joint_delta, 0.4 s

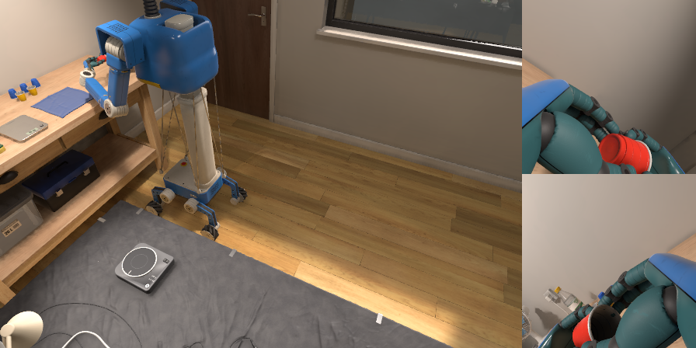R joints 8 12 -5 98 88 -45 21, 570 -49 313, 1 100 0, 100 -1 0, 39, tips 15 17 124, 21 70 126, 4 73 126. L joints 11 13 -14 97 87 -36 23, 570 -6 310, -1 -100 0, -100 1 0, 37, tips 15 -20 125, 21 -71 125, 4 -72 126. Torso joints 715. Base. Camera -1186 1266 1169, 33 -65 -68, -89 -45 0

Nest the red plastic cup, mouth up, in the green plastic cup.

R500500500500500500499485t500505499i500498499m500498500 L500500499500501500500534t500516500i500482500m500482500 B500500500
